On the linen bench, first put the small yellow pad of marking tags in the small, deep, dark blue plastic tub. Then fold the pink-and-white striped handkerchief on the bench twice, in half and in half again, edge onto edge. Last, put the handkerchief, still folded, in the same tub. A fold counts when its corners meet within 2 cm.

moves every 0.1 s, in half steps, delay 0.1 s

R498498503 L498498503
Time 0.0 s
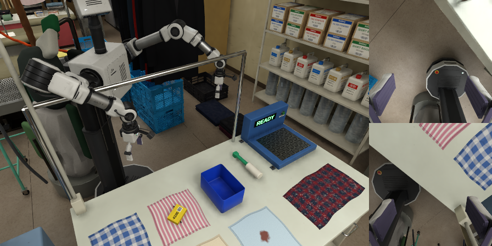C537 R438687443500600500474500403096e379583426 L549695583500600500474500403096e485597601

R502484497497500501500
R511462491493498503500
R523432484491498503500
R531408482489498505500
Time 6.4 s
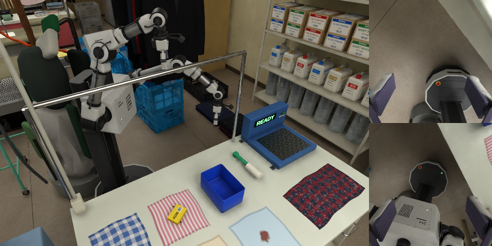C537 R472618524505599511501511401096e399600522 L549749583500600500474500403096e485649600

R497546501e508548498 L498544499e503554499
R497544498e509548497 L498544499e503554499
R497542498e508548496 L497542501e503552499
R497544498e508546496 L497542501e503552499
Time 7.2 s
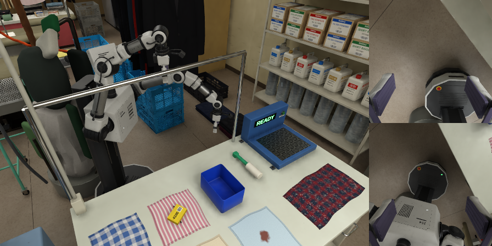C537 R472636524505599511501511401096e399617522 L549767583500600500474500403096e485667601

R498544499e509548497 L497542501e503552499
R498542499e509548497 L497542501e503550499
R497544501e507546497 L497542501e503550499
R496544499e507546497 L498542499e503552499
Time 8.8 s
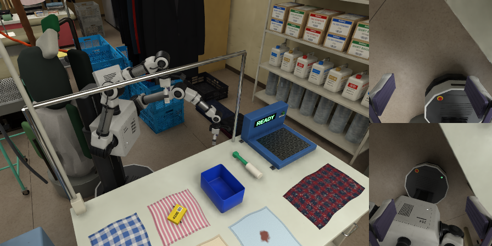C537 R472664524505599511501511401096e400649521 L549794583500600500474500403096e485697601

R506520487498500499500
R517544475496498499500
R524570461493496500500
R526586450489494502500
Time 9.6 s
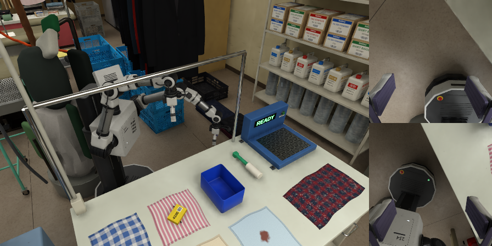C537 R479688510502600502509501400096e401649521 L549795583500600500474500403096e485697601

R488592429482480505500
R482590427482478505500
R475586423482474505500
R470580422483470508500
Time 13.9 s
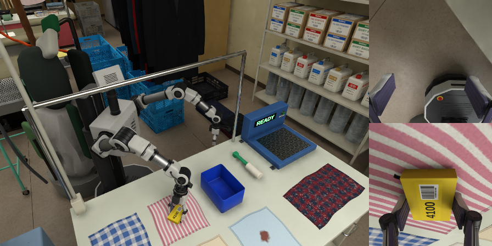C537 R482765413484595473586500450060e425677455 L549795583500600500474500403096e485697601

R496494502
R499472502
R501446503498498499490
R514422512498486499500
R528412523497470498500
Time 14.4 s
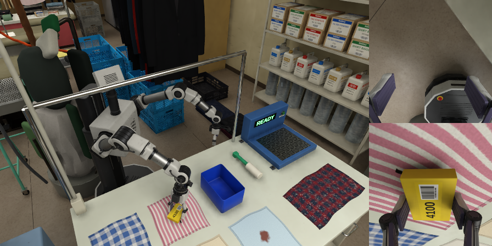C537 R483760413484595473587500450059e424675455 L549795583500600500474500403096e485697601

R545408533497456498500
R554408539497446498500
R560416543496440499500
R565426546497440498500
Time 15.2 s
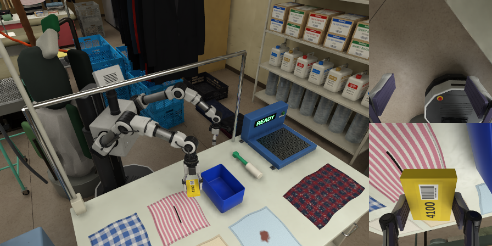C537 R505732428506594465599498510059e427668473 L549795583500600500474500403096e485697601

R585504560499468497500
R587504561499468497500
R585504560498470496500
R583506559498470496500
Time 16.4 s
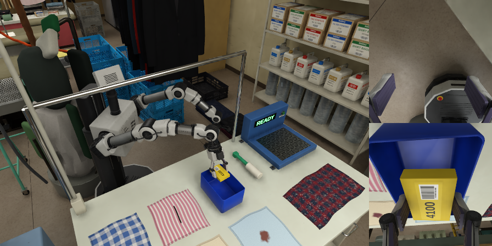C537 R538732450521592469587497549059e449688485 L549795583500600500474500403096e485697601

R498524496502500501500
R501550491502500504500
R502572487504500505500
R505576486504500505500
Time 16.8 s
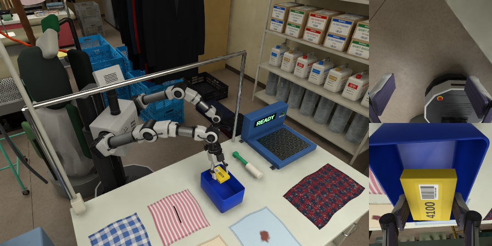C537 R538737449520593469587498549059e450691484 L549795583500600500474500403096e485697601

R503580485504500505500
R503578485504500505500
R502570487
R502558489502500501500
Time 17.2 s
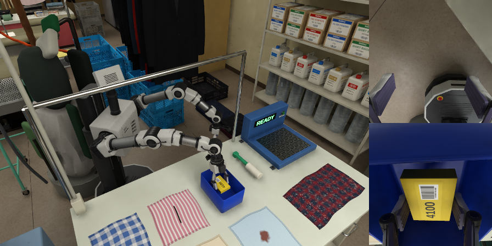C537 R540753446516595472587500549059e454700481 L549795583500600500474500403096e485697601

R500546493
R499538494500500500510
R497522498
hold
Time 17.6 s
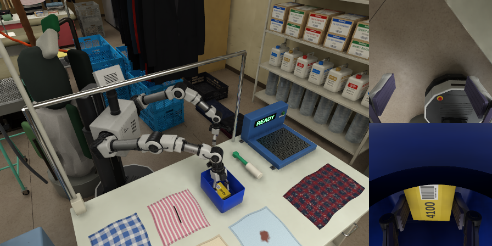C537 R541763444515595473587500549061e456706480 L549795583500600500474500403096e485697601

hold
R494494501
R494470506
R491440510498500496500
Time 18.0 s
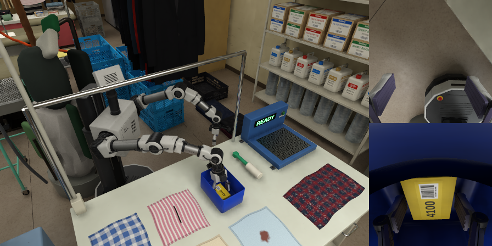C537 R541764444515595473587500549069e456707480 L549795583500600500474500403096e485697601

R486408517496498495500
R484394520496500495500
R485386522496500495500
R483392518496502495503
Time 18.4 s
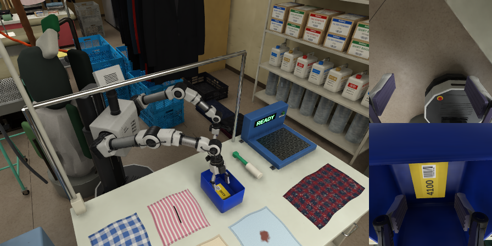C537 R539749446518594471587499550069e452697482 L549795583500600500474500403096e485697601

R472410505501512496500
R457434493505528496505
R441464472511544498500
R430486460514556497503
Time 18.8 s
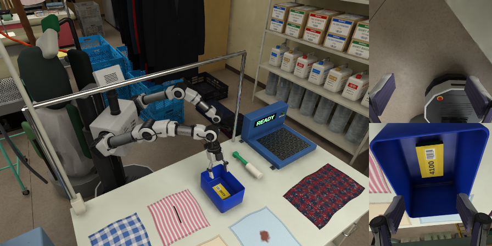C537 R535730448519593469591495542075e448687484 L549795583500600500474500403096e485697601

R423498453517564497500
R421500452517566497503
R423500453517566497500
R423500453517564497500
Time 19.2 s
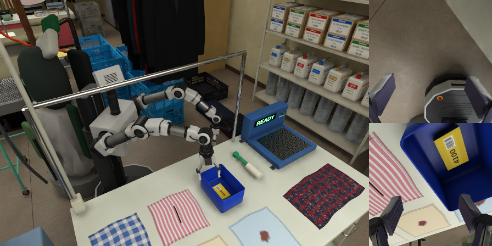C537 R521729439510596474600490502081e440679478 L549795583500600500474500403096e485697601

R425504454518564498503
R425512454517564500500
R428532456516560498500
R430548457514554497500
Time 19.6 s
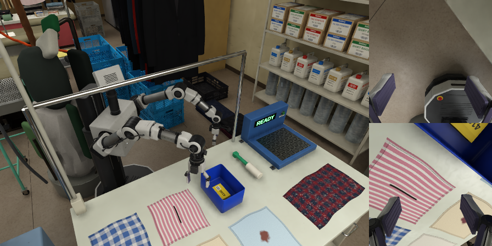C537 R507730430502598483590490458084e432674469 L549795583500600500474500403096e485697601

R433566460513550499500
R436578459513550499500
R438584460513548499500
R439582461511546498500
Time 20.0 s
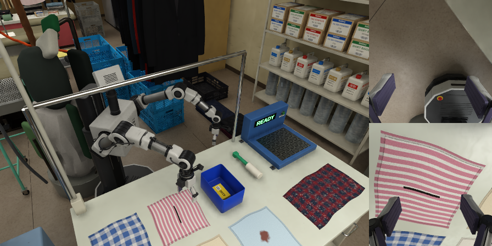C537 R494743421499600492569495428084e423673458 L549795583500600500474500403096e485697601

R448568470508540498500
R459550479506530499500
R475526490503516499500
hold
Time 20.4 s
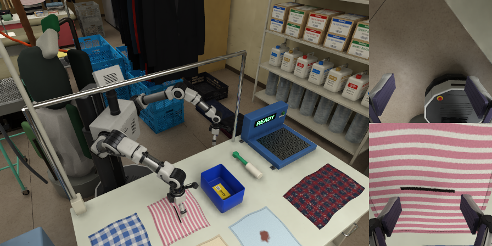C537 R484757415500600499546500411084e416676448 L549795583500600500474500403096e485697601

R499498502500500500500
hold
hold
R499520502
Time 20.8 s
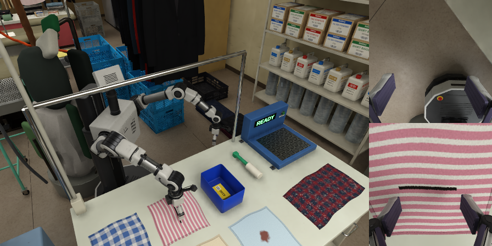C537 R483758414500600500544500410084e415676446 L549795583500600500474500403096e485697601

R501542503
R499552504
R501540503500502500496
R498520503
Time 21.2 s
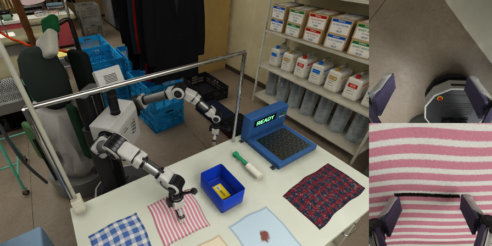C537 R483765414499600500544500410084e417679445 L549795583500600500474500403096e485697601

R497504505501500498494
R496500507
R497502505500500500492
R497500505
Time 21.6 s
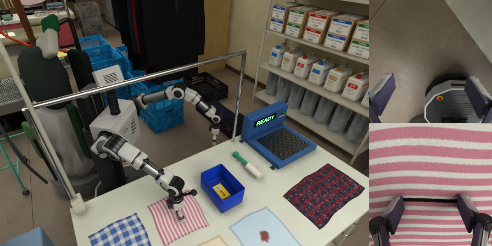C537 R483767415500600500544500410077e417679445 L549795583500600500474500403096e485697601

R497502505500500500493
R497500505
R495502504502500501491
R495500504
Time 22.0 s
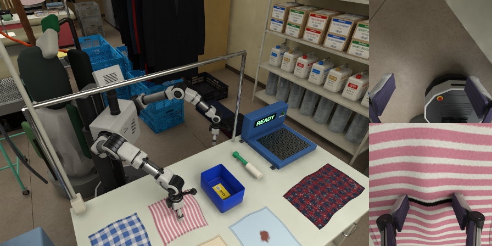C537 R483766415500600500544500410064e417679445 L549795583500600500474500403096e485697601

R496502507500500500491
R496502507
R496502507500500500490
R497500505501500503490
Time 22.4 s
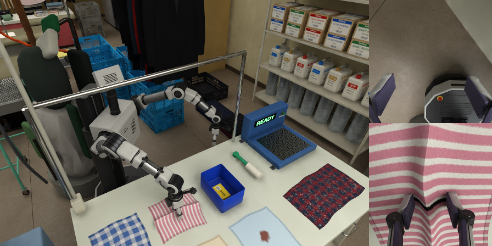C537 R482766416501600500544500410048e416678445 L549795583500600500474500403096e485697601

R497502505501500503490
R497502505
R494502506500500500490
R494502506500500500490
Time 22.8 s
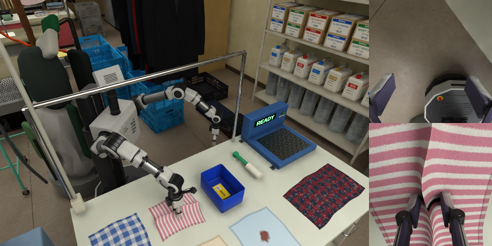C537 R482765417500600500543500410030e416677446 L549795583500600500474500403096e485697601

R497502505500500500490
R497502505500498500490
R497504505500498500494
R497504505500500500495
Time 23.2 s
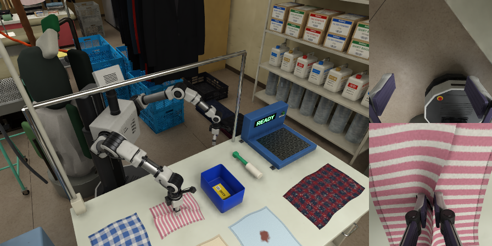C537 R482765417500600500544500410009e416677446 L549795583500600500474500403096e485697601

hold
hold
hold
R496480502
R496456502
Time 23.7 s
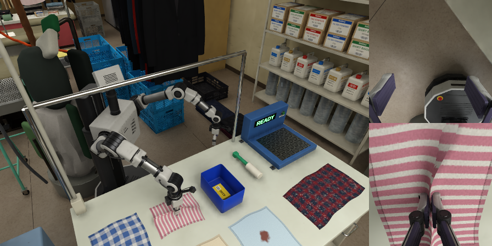C537 R481765418500600500543500410002e415677446 L549795583500600500474500403096e485697601

R498430503
R497420505
R497416505
R497418505
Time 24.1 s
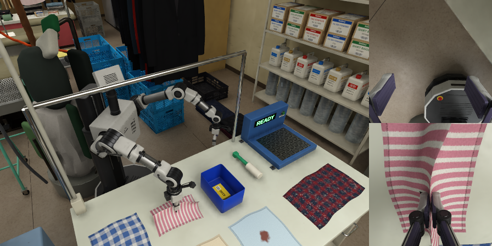C537 R481755418500600500544500410002e412673448 L549795583500600500474500403096e485697601

R498432503
R498450503
R498474503
R499488502
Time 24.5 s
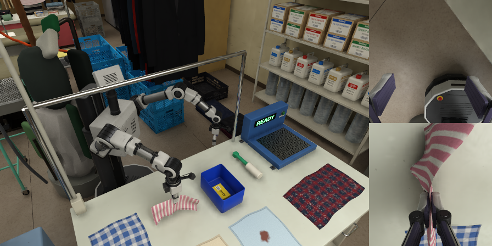C537 R481741418500600500544500410002e410669451 L549795583500600500474500403096e485697601

hold
hold
hold
hold
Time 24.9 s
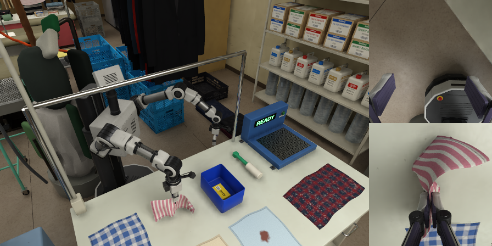C537 R481740418500600500544500410002e410669451 L549795583500600500474500403096e485697601

hold
hold
hold
hold
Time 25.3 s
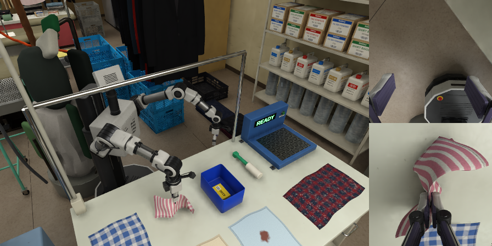C537 R481740418500600500544500410002e410669451 L549795583500600500474500403096e485697601

hold
hold
hold
hold
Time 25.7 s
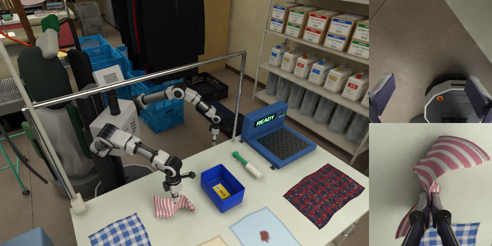C537 R481740418500600500544500410002e410669451 L549795583500600500474500403096e485697601

hold
hold
hold
R502504468512496501500
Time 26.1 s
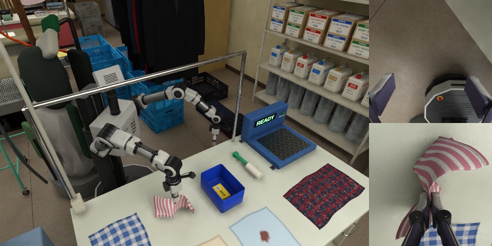C537 R481740418500600500544500410002e410669451 L549795583500600500474500403096e485697601

R508510435521492502500
R506516427519488503500
R504516447512484503500
R499510473507482504500
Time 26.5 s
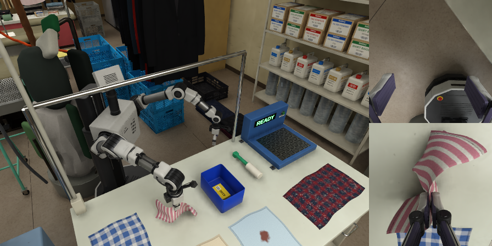C537 R482742407498599511549511413002e416678445 L549795583500600500474500403096e485697601

R497508491505482503500
R497506498502488501500
hold
hold
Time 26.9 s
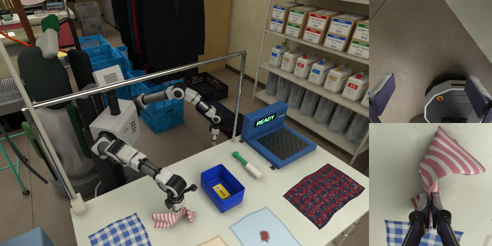C537 R482744404495599514557514419002e420684443 L549795583500600500474500403096e485697601

R498498503
hold
R498498503
hold
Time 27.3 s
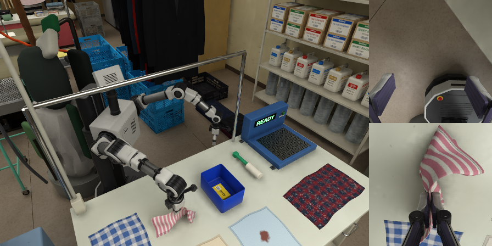C537 R482744404495599514557514419002e420684443 L549795583500600500474500403096e485697601

hold
hold
hold
hold
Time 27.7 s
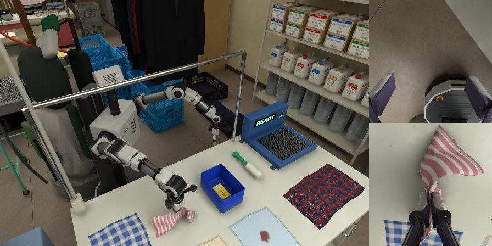C537 R482744404495599514557514419002e420684443 L549795583500600500474500403096e485697601

R502474516495494497500
R505452528490490491500
R505446539485486487500
R501462544484484484500
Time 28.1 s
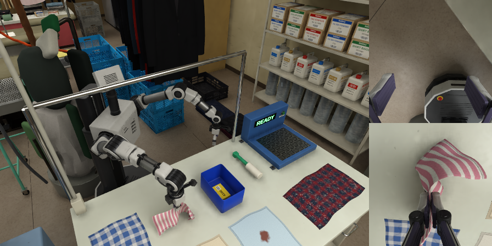C537 R483739407498600509561508421002e418680445 L549795583500600500474500403096e485697601

R504484551479480481500
R505502557474476478500
R504520565469470474500
R501534573466468472500
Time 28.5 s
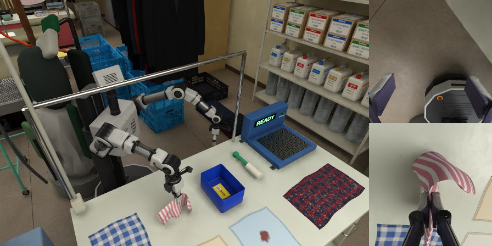C537 R484737417511599494572488431002e409668451 L549795583500600500474500403096e485697601

R495544579465468474500
R483548583469474482500
R459548593473484497500
R433548599474498509500
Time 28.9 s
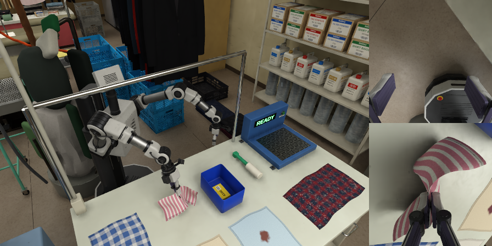C537 R483746433528593475580463452002e400658460 L549795583500600500474500403096e485697601

R408546600477510520500
R397548592480518525500
R410544565497524519500
R434542537516532508500
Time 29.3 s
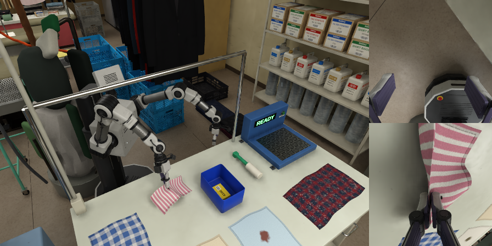C537 R466756451514590460581466452002e403650481 L549795583500600500474500403096e485697601

R456538511539540492500
R467536499551546481500
R481522497538532482500
hold
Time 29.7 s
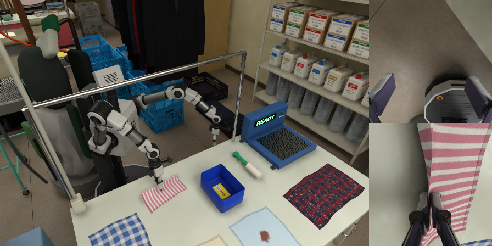C537 R458763454513597481562477425002e398652471 L549795583500600500474500403096e485697601

hold
R499498504499502502500
hold
hold
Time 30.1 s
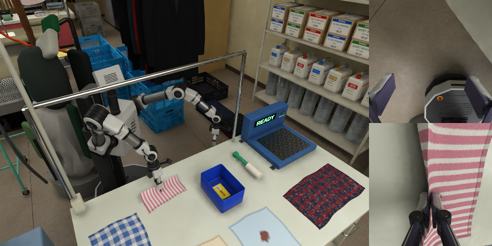C537 R457763454513598483560478423002e395653465 L549795583500600500474500403096e485697601

R495496504507500504514
R492496509514500512522
R489500517520500516500
R490504522522500517510
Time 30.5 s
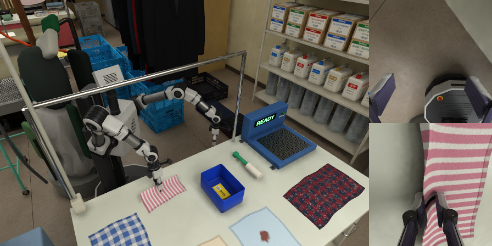C537 R456763455508599489561486422024e395654464 L549795583500600500474500403096e485697601

R499502531518500512500
R511500541512498508500
R529500551507498504500
R541500557
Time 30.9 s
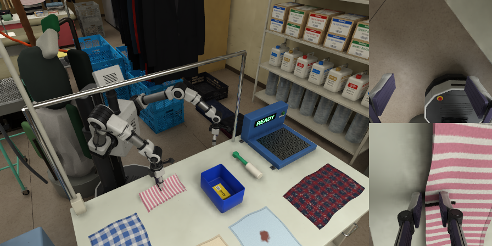C537 R457764462500600500562499421026e399654466 L549795583500600500474500403096e485697601

R552500559
R557496558501500498504
R554490549501496498500
R549482535501490498505
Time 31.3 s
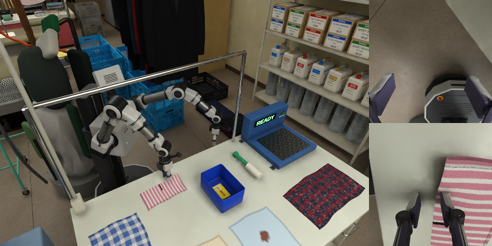C537 R468764473499600500562500421030e412654485 L549795583500600500474500403096e485697601

R536468515501468498500
R526454498501446498505
R519452486501432498500
R521462480501426498503
